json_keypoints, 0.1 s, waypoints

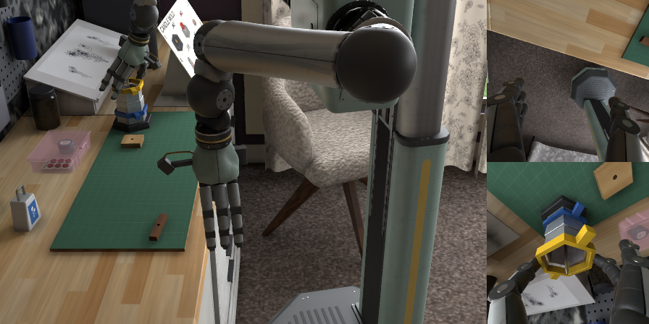R 539 -518 146, 30 -24 -92, 66 75 3, 79, tips 0 -51 145, 23 84 143, 0 46 147, -23 84 143. L 379 340 215, 0 0 -100, 0 -100 0, 126, tips 0 76 145, 23 -74 147, 0 -74 147, -23 -74 147. Base. Camera 470 1270 841, -13 -86 -49, -99 17 -3
{"right": {"points": [502.5, -489.8, 257.0, 505.7, -555.3, 144.9, 571.7, -481.2, 147.4], "thumb": [0.0, -50.9, 144.7], "index": [23.0, 83.9, 142.6], "middle": [0.0, 46.0, 146.8], "ring": [-23.0, 83.6, 142.7]}, "left": {"points": [379.1, 339.9, 335.4, 378.8, 267.0, 215.3, 378.7, 413.1, 215.4], "thumb": [0.0, 75.7, 144.9], "index": [23.0, -74.1, 146.5], "middle": [0.0, -74.1, 146.5], "ring": [-23.0, -74.1, 146.5]}, "base": [0.0, 0.0, 0.000]}

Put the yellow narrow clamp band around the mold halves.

{"right": {"points": [503.5, -489.3, 257.9, 510.6, -548.8, 145.8, 567.1, -486.6, 147.9], "thumb": [0.0, -34.9, 144.7], "index": [23.0, 82.9, 142.6], "middle": [0.0, 22.0, 143.8], "ring": [-23.0, 82.6, 142.7]}, "left": {"points": [378.7, 340.5, 334.5, 378.4, 267.5, 214.5, 378.4, 413.6, 214.6]}, "base": [0.1, 0.1, 0.001]}
